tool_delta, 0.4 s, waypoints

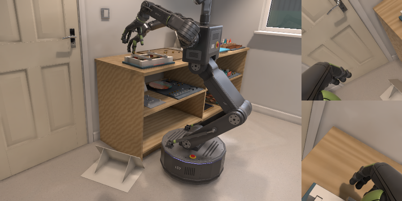R -139 338 1921, -11 99 -10, -67 0 74, 35, tips 15 39 123, 21 89 125, 4 89 125, -13 56 121, -28 92 108. L -93 197 1436, 0 100 0, 83 0 -55, 96, tips 15 12 123, 21 -106 124, 4 -106 125, -13 -107 122, -28 -104 102. Base. Camera 1254, 1 37 93, 100 -3 0

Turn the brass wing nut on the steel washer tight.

R500502501497500519486t503516493i500500500r501488495l501501500 L500500500 B500500500
